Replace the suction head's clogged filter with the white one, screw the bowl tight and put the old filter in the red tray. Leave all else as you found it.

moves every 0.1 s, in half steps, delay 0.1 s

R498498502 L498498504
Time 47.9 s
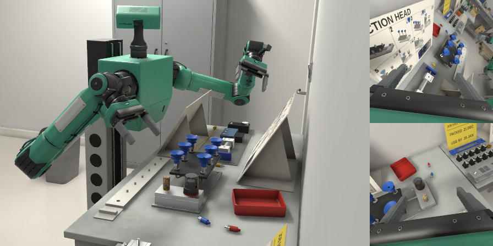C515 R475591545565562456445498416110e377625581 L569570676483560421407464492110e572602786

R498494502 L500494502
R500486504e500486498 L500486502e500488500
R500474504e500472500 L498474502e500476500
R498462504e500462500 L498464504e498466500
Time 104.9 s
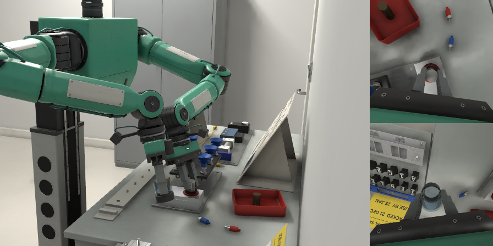C515 R491609490523595480493523597042e394533471 L509627540527593475432500427022e529561639

hold
L498500504500500500522
hold
hold
hold
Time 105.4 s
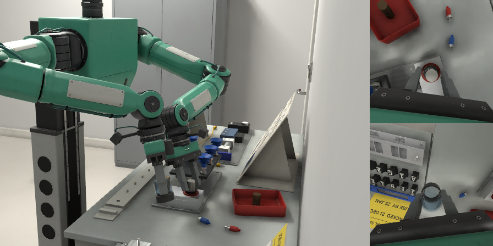C515 R491609489523595480493523597042e394533471 L509627541527593475432500427044e529561639

L500498502
hold
L498498502
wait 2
L500472502
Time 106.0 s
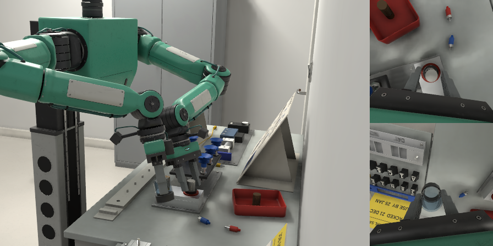C515 R491609489523595480493523597042e393533471 L509627540527593475432500426044e529561639

R499498508 L500446506
R508498529502500504500 L500430520500500502500
R518500554505500508500 L503428538500500504500
R528500580509500511500 L509436565500500506500
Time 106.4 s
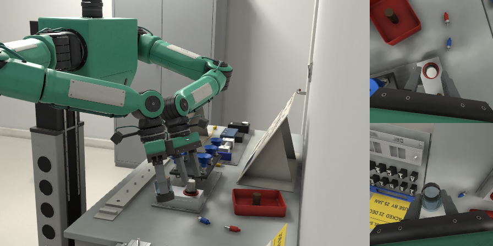C515 R492609493521596481493521597042e399533471 L508616543526593475432499427044e533555643

R532502599511500513500e592494505 L511450587502500506500e519488538
R534502605511500513500e602494510 L512464601502500504500e537480585
R536502605513500513500e603498516 L512472605500502506500e537474595
R534504605513500515500 L512474605e530482599
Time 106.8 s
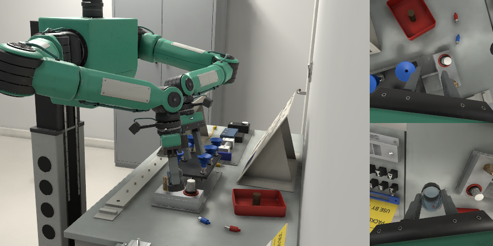C515 R500610514512599489491512599042e420532473 L511606561523594475432497427044e541550661

R534504603513500513500 L510476605502500504500e522490598
R533510595511500513500 L510478603502500506500e516490600
R528518582509500511500 L508478597502500506500e511488595
R516530553508500507500 L506484577502500504500
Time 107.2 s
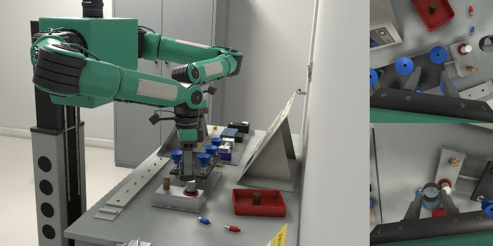C515 R507612535502600497490503600042e440534480 L514601583520595475431495427044e545547682

R504540524 L504490552
R500544506 L500494524
R498540502
R498524500 L500500502
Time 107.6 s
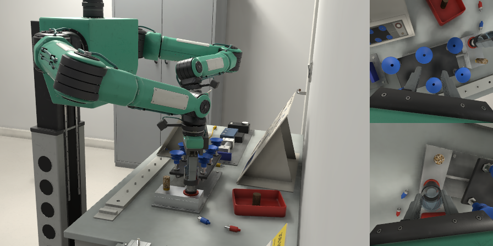C515 R509621540500600500491500600042e443539482 L515599593518595475431494427044e545546689

hold
hold
L498498502
hold
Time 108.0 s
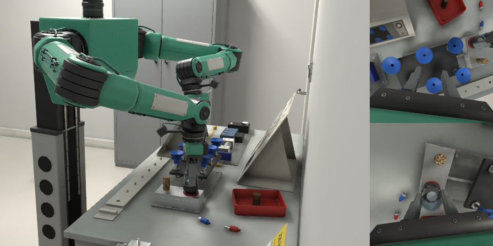C515 R509623540500600500490500600042e443539482 L515599593518595475432494427044e545546690

hold
hold
L498498500
hold
hold
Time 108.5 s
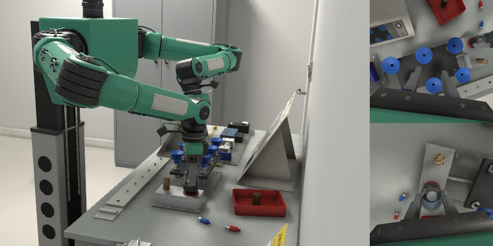C515 R509623540500600500491500600042e443539482 L515599592518595476432495427044e545546689

hold
R502500502
R504504502
R502506504
R500506504
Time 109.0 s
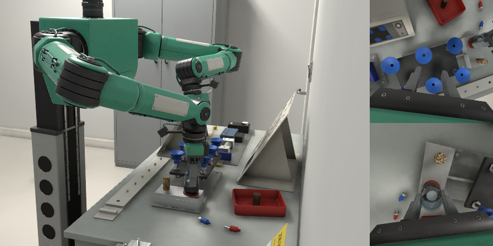C515 R510624540500600500491500600042e444540482 L515599592518595476432495427044e545546689

R498506502
R498508502
L500500502
hold
hold
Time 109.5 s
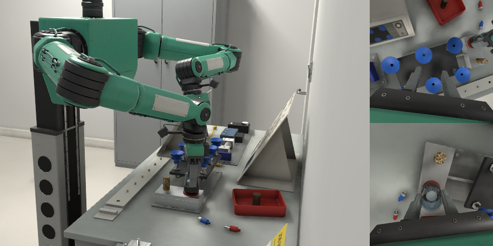C515 R510624540500600500490500600042e444540482 L515599592518595475432494427044e545546689

hold
R498508502500544500500
R498508502500588500500
R498508502498606498500e498512500
R498508504498608498500e498512500
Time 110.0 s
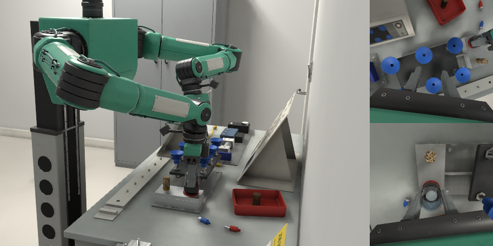C515 R510624540499600500531500595043e444541482 L515599592518595475432495427044e545547689

R502504502498608498500e500516502
R500504502500600500500
R500504502498562500500
R500504502498524500500
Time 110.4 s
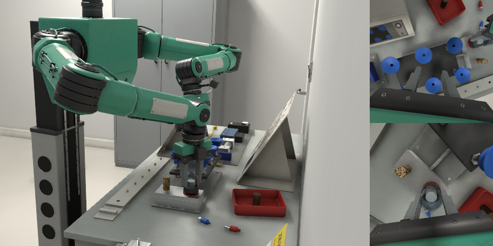C515 R509625540500600500587500549042e442544482 L515599592518595475432495427044e545546689

hold
hold
R502504502498546500500
R502504502498592500500e504506502
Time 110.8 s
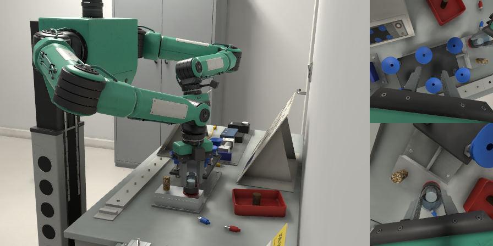C515 R509625540500600500591500541042e442544482 L515599592518595475432495427044e545546689

R502504502498608500500
R502504502498610502500
R502504502498612502500
R502504502498612502500
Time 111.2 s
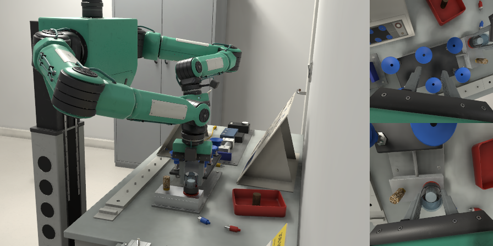C515 R509625540500600500593500463042e441547481 L515599592518595476432495427044e545546689

R502504502500612502500e504512504
R502504502500612502500
R502504502500612502500
R502504502500612502500
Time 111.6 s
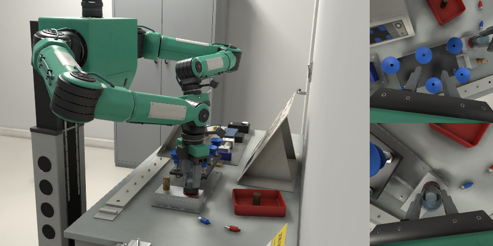C515 R509625540501600500535500406042e440549481 L515599592518595475432495427044e545546689

R502504502500612502500
R502504502500612502500e504512504
R502504502500612502500
R502504502500612502500
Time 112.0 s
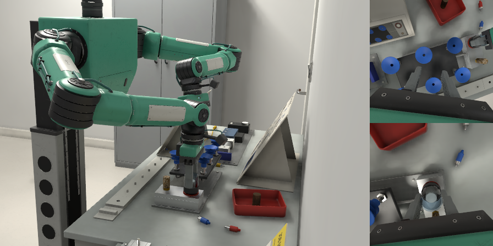C515 R509625540501600500454500411042e439552482 L515599592518595475432495427044e545546689

R502504502500612502500
R502504502500612502500
R502504502500612502500e502514504
R502504502500612502500
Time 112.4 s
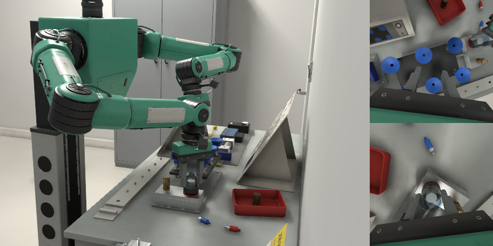C515 R509625540501600500403501474042e438556482 L515599592518595475432495427044e545546689

R502504502502610502500
R502504502502604502500
R502504502502566502500
R502502502502524502500
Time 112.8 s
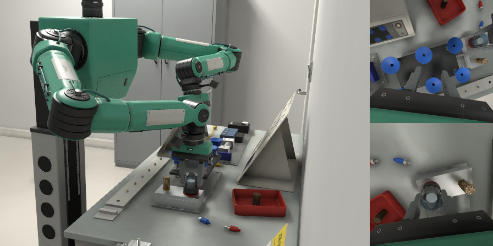C515 R509625540501600499412501548042e438559483 L515599592518595475432495427044e545546689

hold
hold
R500498502500500500500
hold
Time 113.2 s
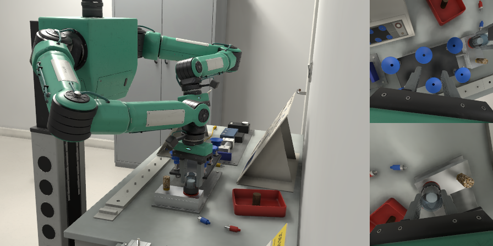C515 R509625540501600499414501552042e437559483 L515599592518595476432495427044e545546689

hold
hold
R498498502
hold
hold
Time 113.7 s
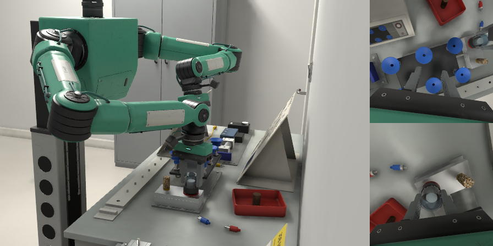C515 R509625540501600499414501552042e437559483 L515599592518595476432494427044e545546689

hold
R498498502500500500510
hold
hold
R500500502500472502500
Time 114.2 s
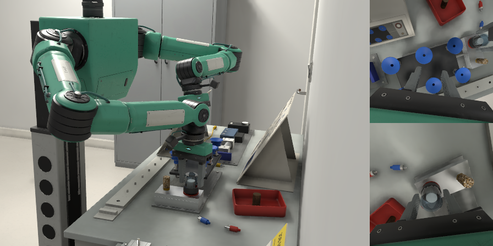C515 R509625540501600500414501552052e437559483 L515599592518595475432495427044e545546689

R502502502502426502500
R502502502502398500500
R500500502500390498500
R500498502500388498500e506480496
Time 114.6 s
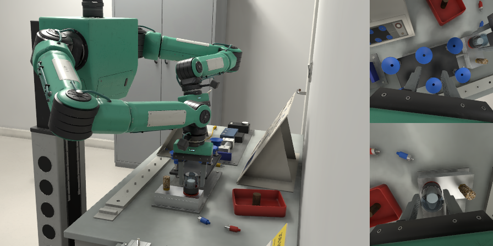C515 R509626540500600500400500498052e438557482 L515599592518595476432494427044e545546689

R498498502500388500500
R498498502500390500500
R498498502502390500500
R500498502502388498500e506482498
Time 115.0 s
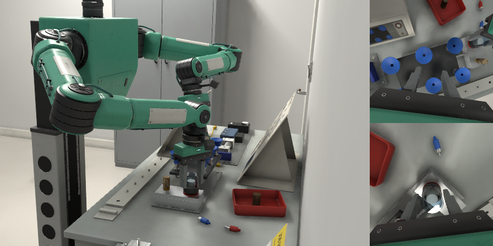C515 R509626540500600500435500424052e439554482 L515599592518595476432495427044e545546689

R500498500500388498500
R498498502500390498500
R498498502500390500500
R498498502500388500500
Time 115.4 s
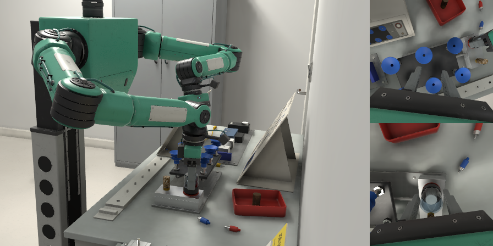C515 R510626540500600500512500401052e440551482 L515599592518595475432495427044e545546689

R498498502500388500500e512484503
R498498502502390500500
R498498502502390500500
R500498502500388500500
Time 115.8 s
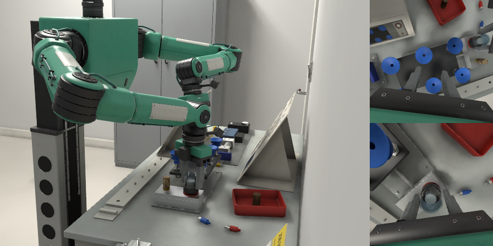C515 R509626540500600500582500443052e441548482 L515599592518595476432494427044e545546689

R498498502500388498500e510484503
R498498502502390500500
R498498502502390500500
R498498502500388500500
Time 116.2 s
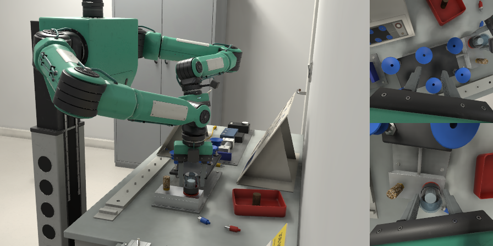C515 R509626540500600500597500522052e442545482 L515599592518595475432495427044e545546689

R498498500500388500500
R500498502500418500500
R500498502500464500500
R500498502500492500500
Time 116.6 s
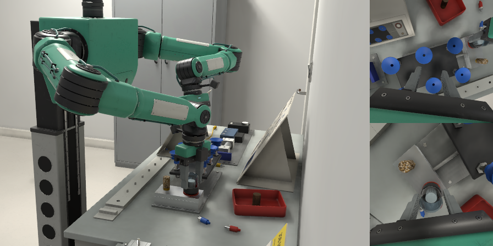C515 R509626540500600500562500579052e443544482 L515599592518595476432495427044e545546689

R498498502500500500460
R498498502500500500460e506494502
R500498504500500498460
R500498504500500498490
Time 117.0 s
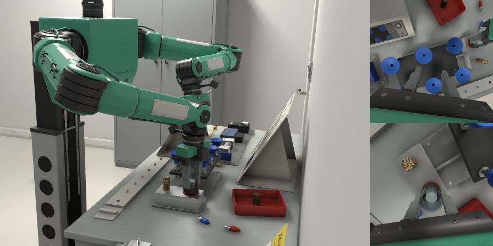C515 R509626540500600500561500580042e443543482 L515599592518595476432495427044e545546689

R500498504500502500490
R500498504500530500490
R500498504500574500500
R500498504500602500500
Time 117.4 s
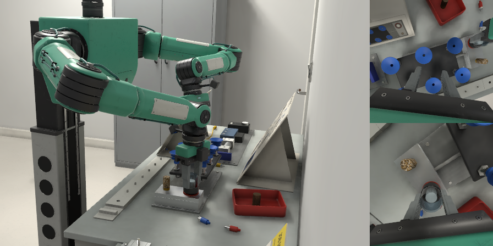C515 R509626540500600500573500569042e443544482 L515599592518595476432495427044e545546689

R500498504500612500500
R500498504498614500500e498510500
R500498504498612500500
R502498504498612500500
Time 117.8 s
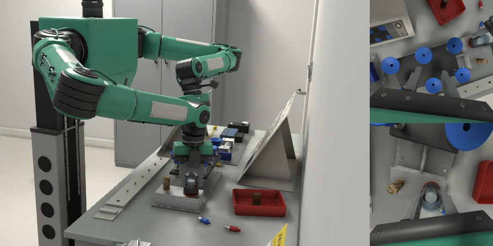C515 R509626540500600500600500493042e441546482 L515599592518595476432495427044e545546689

R502498504498612500500
R502498504498612502500e504508502
R504498504498612502500
R504498504498612502500
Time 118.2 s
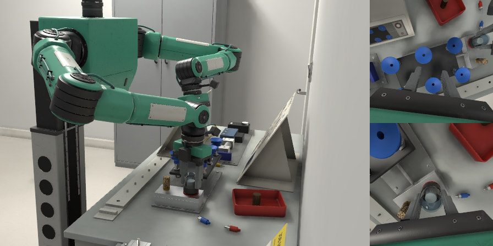C515 R509626540500600500562500422042e441549482 L515599592518595476432495427044e545546689

R504498502500612502500
R504498502500612502500
R504498502500614502500e500512502
R504498502500614502500
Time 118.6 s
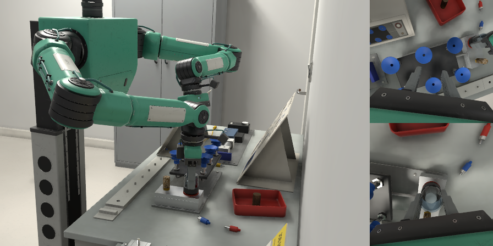C515 R509626540500600500483500401042e439552482 L515599592518595475432495427044e545546689

R504498500500612502500
R504498500498612500500
R504498500498612502500e502514504
R504498500498612502500
